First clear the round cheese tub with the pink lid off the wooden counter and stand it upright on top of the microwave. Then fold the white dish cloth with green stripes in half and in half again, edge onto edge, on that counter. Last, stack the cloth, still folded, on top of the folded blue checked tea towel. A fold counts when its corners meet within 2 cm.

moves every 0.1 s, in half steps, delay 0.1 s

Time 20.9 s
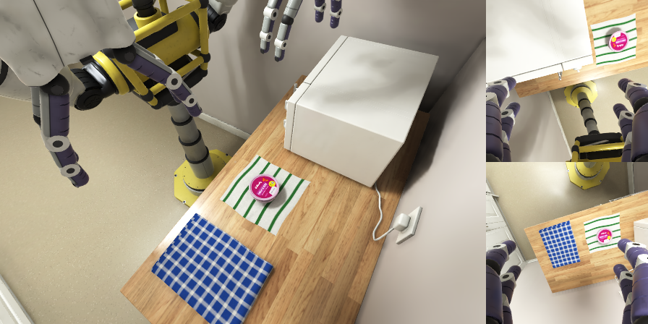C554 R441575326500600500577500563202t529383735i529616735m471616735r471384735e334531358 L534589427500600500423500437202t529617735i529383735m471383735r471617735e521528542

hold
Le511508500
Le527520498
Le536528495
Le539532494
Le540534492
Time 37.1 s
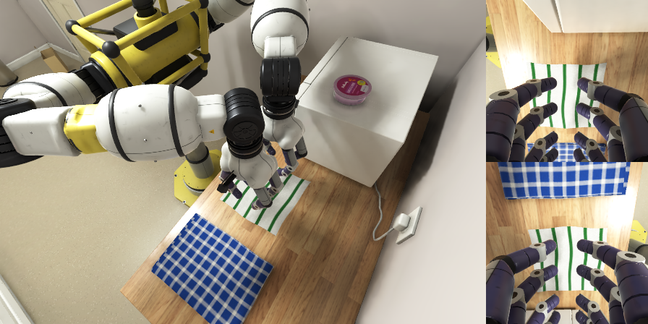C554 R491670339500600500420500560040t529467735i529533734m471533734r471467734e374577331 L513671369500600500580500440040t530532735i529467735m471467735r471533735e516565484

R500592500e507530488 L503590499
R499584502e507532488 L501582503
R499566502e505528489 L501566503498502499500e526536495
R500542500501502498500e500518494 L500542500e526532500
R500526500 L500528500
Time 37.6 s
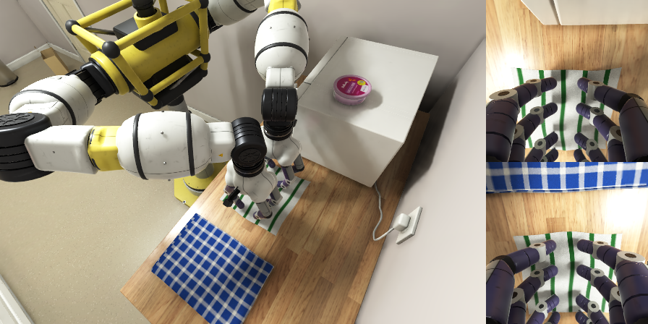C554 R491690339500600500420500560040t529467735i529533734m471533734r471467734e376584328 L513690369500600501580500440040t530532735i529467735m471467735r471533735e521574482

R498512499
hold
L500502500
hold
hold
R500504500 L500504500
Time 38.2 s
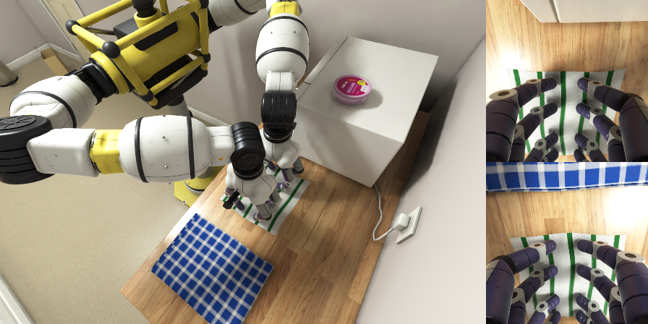C554 R491691339500600500420500560040t529467735i529533734m471533734r471467734e375585328 L513691369500600500580500440039t530532735i529467735m471467735r471532735e522575482

R502506501 L500506500
Rt500501499
R500506500t500501500 Lt499501500
hold
Ri500500501m500500501 Lr500501500
Rt500505501i500496501m500496501r500504501 Lt500495500i500505500m500505500r500495500
Rt500505500
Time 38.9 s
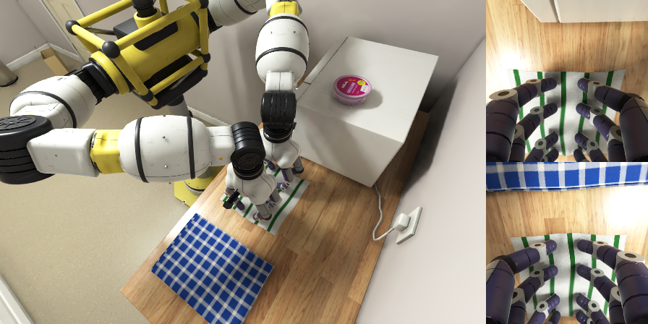C554 R491691339500600500420500560037t529469735i529532735m471532735r471468734e375585328 L513691369500600500580500440038t529532735i529468734m471468734r471532734e522575482

Rt500505500i500495500m500495500r500505500 Lt501495500
Rt500506500i500494500m500494500r500506500 Lt500495500i500505500m500505500r500495500
Ri500495500m500494500r500505500 Lt500495500r500495500
Rt500505500i500495500m500495500r500505500 Lt500495500i500504500m500504500r500495500
Rt500505500i500495500m500495500r500505500 Lt500495500i500504500m500504500r500495500
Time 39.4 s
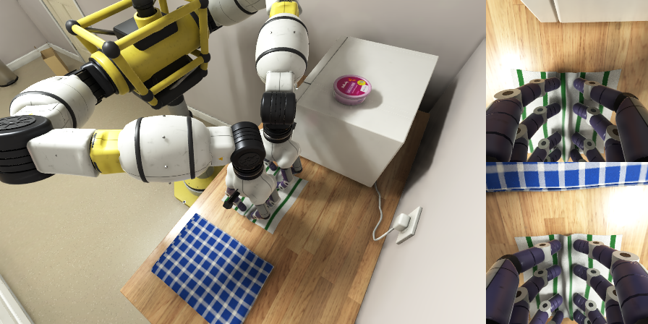C554 R491691339500600500420500560020t529478735i529524735m471523735r471476735e375585328 L513691369500600500580500440022t529523734i529475734m471476734r471524734e522575482

Rt500505500i500495500m500495500r500505500 Lt500495500i500504500m500504500r500496500
Rt500505500i500495500m500495500r500505500 Lt500496500i500504500m500504500r500496500
Rt500505500i500495500m500495500r500505500 Lt500496500i500504500m500504500r500496500
Rt500505500i500495500m500495500r500505500 Lt500496500i500504500m500504500r500496500
Rt500504500i500495500m500495500r500505500 Lt500496500i500504500m500504500r500496500
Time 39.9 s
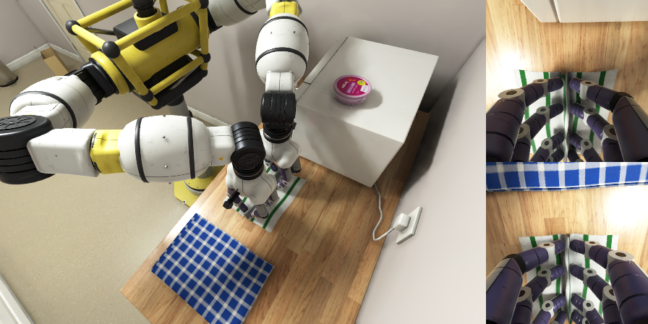C554 R491691339500600500420500560004t529486734i529516734m471516734r471484734e375585328 L513692369500600500580500440009t529516734i529481734m471482734r471517734e522575482

Rt500504500i500495500m500495500r500505500 Lt500496500i500504500m500504500r500496500
Rt500504500i500495500m500495500r500505500 Lt500496501i500504501m500504501r500496501
Rt500501500i500495500m500495500r500505500 Lt500496501i500504501m500504501r500496501
Ri500499500m500494500r500506500 Lt500496500i500504500m500504500r500496500
Rt500502499i500497499m500497499r500503499 Lt500494500i500506500m500506500r500494500
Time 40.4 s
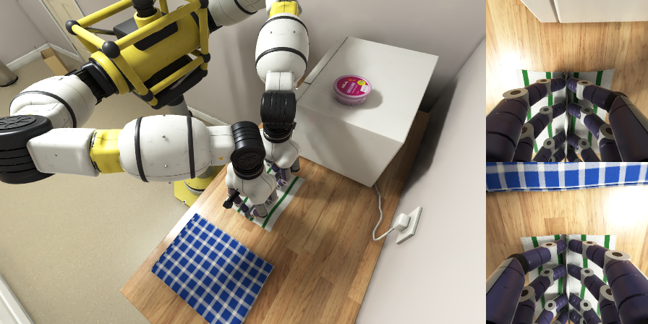C554 R491691339500600500420500560000t529487735i529513735m471513736r471487736e375585328 L513691369500600500580500440000t529511735i529485735m471486735r471513735e522575482

Rt500508497i500490496m500490495r500510495 Lt500498499i500502499m500507499r500493499
Rt500514494i500482492m500482491r500518491 Lt500497499i500503499m500503499r500497499
Rt500516493i500478490m500477490r500523490 Lt500491496i500512495m500512495r500488495
Rt500516493 Lt500486494i500520492m500519491r500481491
Rm500478490r500522490 Lt500482492i500525489m500524489r500476489
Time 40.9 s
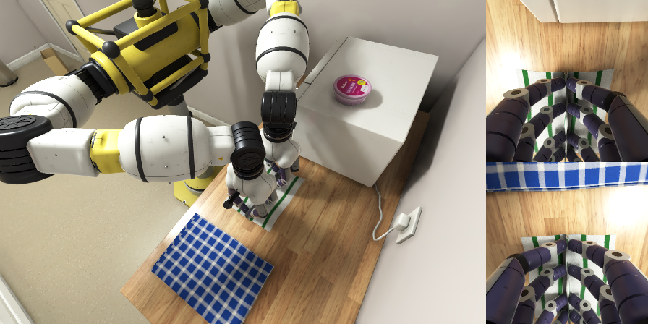C554 R491691339500600500420500560000t529488735i529513735m471513735r471487735e375585328 L513691369500600500580500440000t529510735i529485735m471487736r471512736e522575482

R500506500 L500506500
R500494500 L500494500
R500478500 L500478500
R500456500e497478507 L500458500
R500440500e496472509 L500440500
R503426497e497470512 L505428498
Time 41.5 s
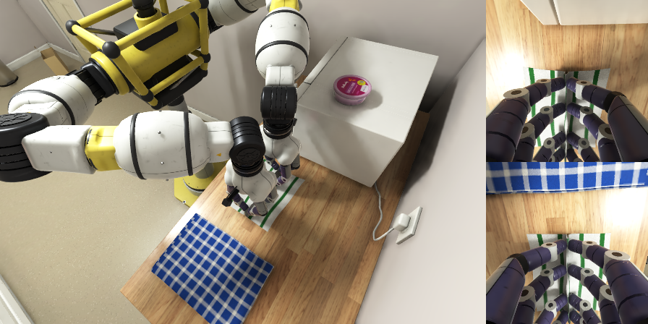C554 R491683339500600500420500560000t529488735i529513735m471513735r471487735e374582329 L513683369500600500580500440000t529510735i529485735m471487736r471512736e521571483

R509420493e503470514 L509420493
R512424492e510472517 L512424492
R515432491e515478517 L515432491
R515448489e516484515 L515448489
R515462489 L513460488
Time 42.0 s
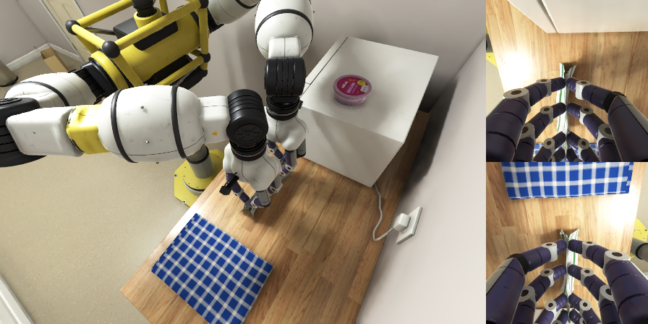C554 R494664337500600501420500560000t529488735i529513735m471513735r471487735e376575333 L516664366500600500580500440000t529510735i529485735m471487736r471512736e518567484

R509480495 L507480494
hold
hold
hold
hold
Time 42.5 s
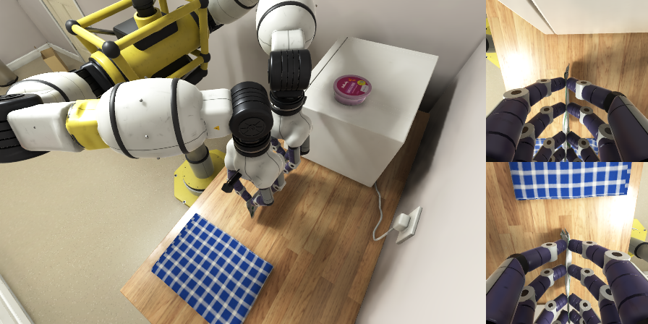C554 R495662336500600500420500560000t529488735i529513735m471513735r471487735e377574333 L517662366500600500580500440000t529510735i529485735m471487736r471512736e517567483

R497502501 L497502501
R491512505 L491512507
R482524512 L481524514
R472534521 L472536521
R463540526e470502488 L466542525
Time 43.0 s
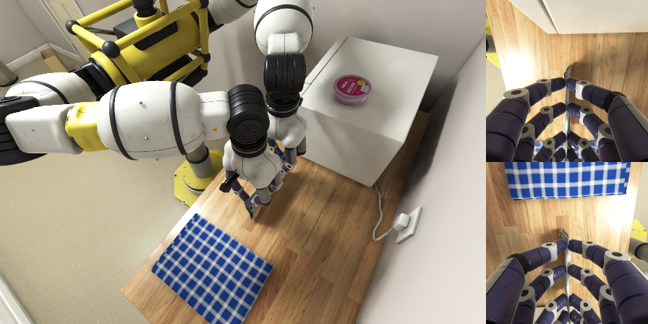C554 R492665338500600500420500560000t529488735i529513735m471513735r471487735e375575332 L514665368500600500580500440000t529510735i529485735m471487736r471512736e518566484

R459546531e467502486 L459546531
R456546534e466506484 L458546535
R454544533e467508485 L456542534
R452546534e467510485 L453544537
R453546535e469512485 L453544535
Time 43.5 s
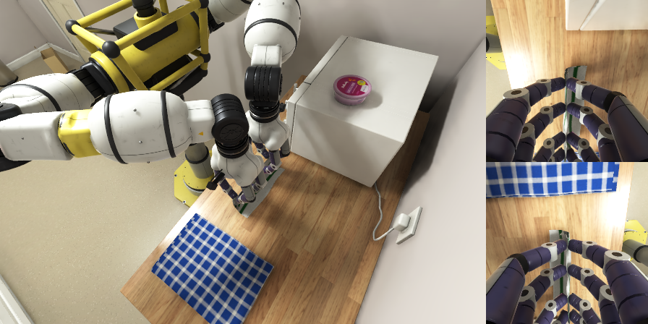C554 R481677347501600499420501560000t529488735i529513735m471513735r471487735e366576329 L503678376501600499580499440000t529510735i529485735m471487736r471512736e520563488

R454542533e473512487 L456542534
R459538531e477510488 L459536533
R463530526e480506492 L463530528
R472522521 L472520521
R479516515 L481516516
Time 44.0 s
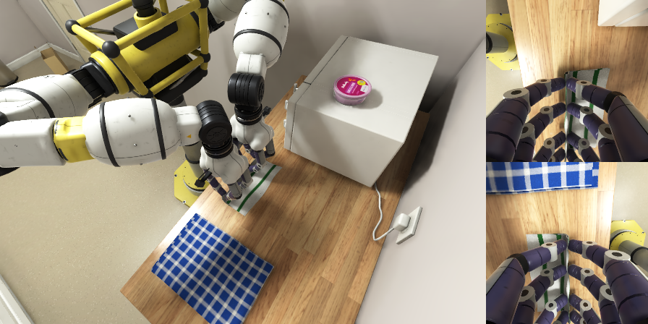C554 R470688356501600499420501560000t529488735i529513735m471513735r471487735e358578325 L491688385501600499580499440000t529510735i529485735m471487736r471512736e519560491

R491508507
R497502503 L497502503
hold
hold
hold
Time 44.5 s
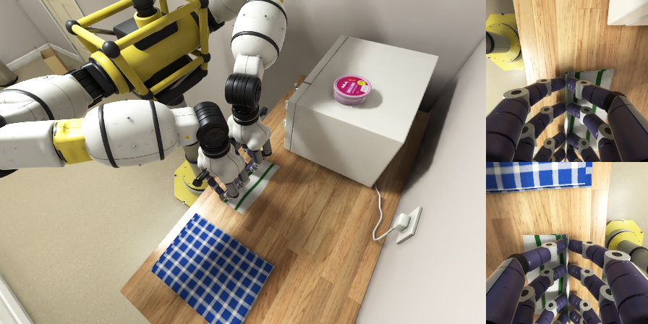C554 R468689357500600500420500560000t529488735i529513735m471513735r471487735e357578325 L490689386500600500580500440000t529510735i529485735m471487736r471512736e520560491

Rt500515493i500479490m500479490r500521490 Lt500484492i500524489m500523489r500477489
Rt500504496i500491494m500490494r500509494 Lt500494495i500513493m500512493r500488493
Rt500487499i500510498m500511498r500489498 Lt500511498i500494497m500493497r500507497
Rt500479500i500522500m500523500r500477500 Lt500520499i500483499m500482499r500519499
Rt500474501i500526501m500526501r500474501 Lt500523501i500479501m500479501r500522501
Rt500485501i500517502m500517502r500484502 Lt500514501i500485502m500485502r500516502
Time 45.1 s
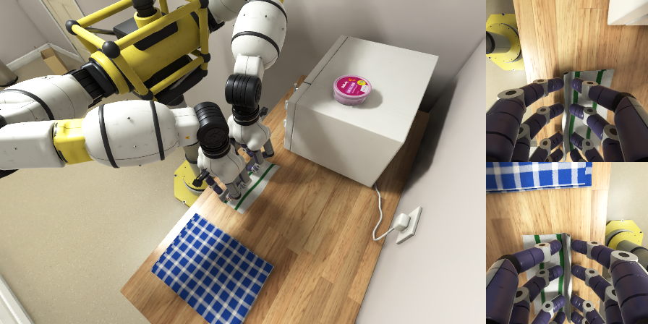C554 R468689357500600500420500560037t529468734i529531734m471531734r471469734e357579325 L490689386500600500580500440030t529529734i529472734m471473734r471527734e520560491

Rt500495500m500506500 Li500495501
Ri500501500 Lt500499500m500499500r500501500
R500494500 L500494500t500499500
R500474500 L500472500
R500452500 L502444505
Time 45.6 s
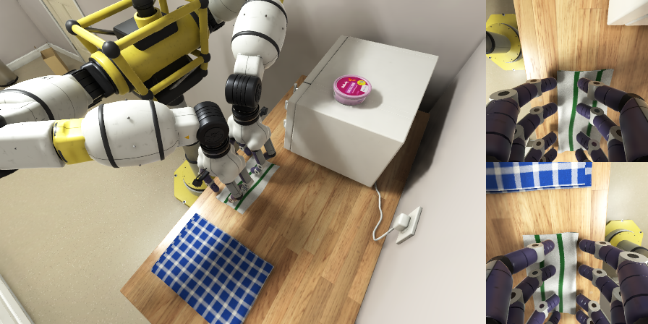C554 R468687357500600500420500560048t529463734i529537734m471537734r471463735e357578325 L490687386500600500580500440040t529533734i529467735m471467735r471533735e520559492

R500442500e492474510 L505420519e496460535
R500446500500504500500e495472513 L510408534e499450549
R502468501499518502500 L513410548
R504490500499532502500 L515412554
R506502502499536502500 L513412548
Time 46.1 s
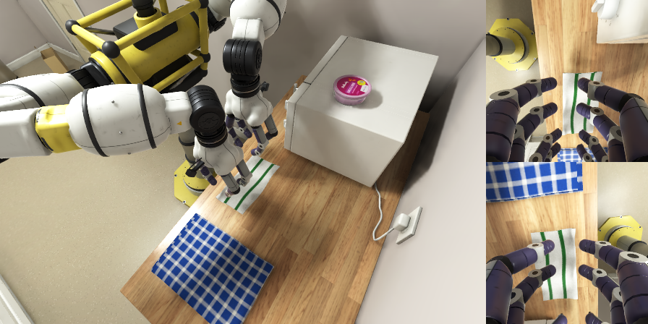C554 R469676357500600500429500570048t529463734i529537734m471537734r471463735e355573327 L492664395500600498580499440040t529533734i529467735m471467734r471533735e521546506

R508498501500538500500e511484511 L511404537
R513486501500538500500e512478513 L505398526
R518476503500536500500e515476517 L503398514
R526474504500536500500e522476520 L504396506
R531474504500536500500e527480519 L507398505
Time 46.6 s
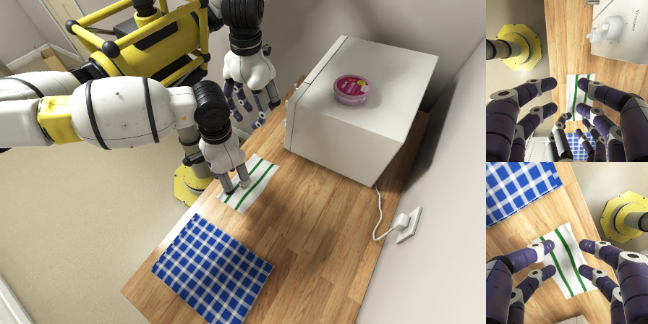C554 R472673357500600500455500589048t529463734i529537734m471537734r471463735e358569330 L494639401500600498580499440040t529533734i529467735m471467734r471533735e520539516

R535478504500536500500e530480521 L516400509
R537482504500536500500 L528408516
R539486505498538499500 L546416530
R539488505498536499500 L563432541e511488541
R536490506498536499500 L574452547e520492547
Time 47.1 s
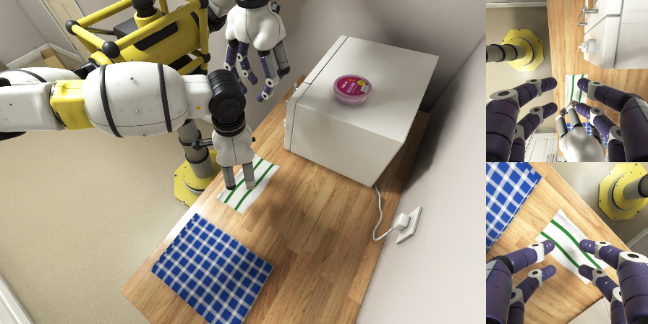C554 R482668358499600500492500600048t529463734i529537734m471537734r471463735e369563337 L503613408500600499580500440040t529533734i529467735m471467734r471533735e519533525

R535490505501536498500 L574470547
R535490504499536497500e526484521 L563482541
R533492505498536499500e529482525 L548490530
R528492505498536499500e525484523 L524496516
R523494503501536498500e520486521
